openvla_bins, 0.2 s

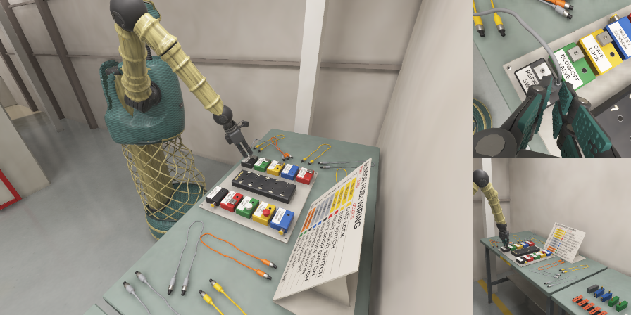R 49 -28 1091, 47 68 56, 26 50 -83, 13. Base. Camera 1510, -5 -85 -52

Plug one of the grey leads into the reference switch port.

128 131 129 128 128 128 1 128 128 128
